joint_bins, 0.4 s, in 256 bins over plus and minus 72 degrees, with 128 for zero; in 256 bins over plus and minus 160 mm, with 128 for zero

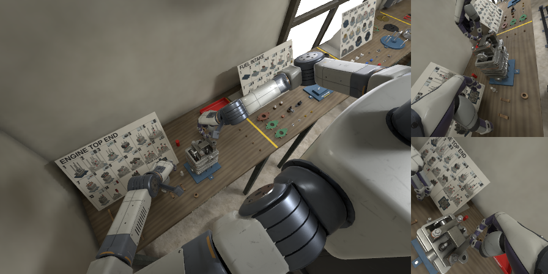R joints 63 17 -96 102 26 -71 75, 481 61 225, 1 0 -100, 93 37 0, 0, tips 25 37 124, 23 61 125, 7 44 74, -10 40 66, -21 39 60. L joints 19 72 -55 109 72 -29 -19, 417 295 170, 0 1 -100, -67 74 0, 81, tips 15 2 124, 24 -95 125, 6 -95 125, -10 -40 66, -22 -39 59. Torso joints 939. Base. Camera 88 344 950, 44 -31 -84, -58 -82 0

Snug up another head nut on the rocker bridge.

128 129 128 129 128 128 128 55 126 124 128 127 129 129 128 128 128 128 128 128 128 128 128 128 128 128 129 126 128 130 217 128 128 128 128 128 128 128 128 128 128 128 128 128 128 128 128 128 128 128
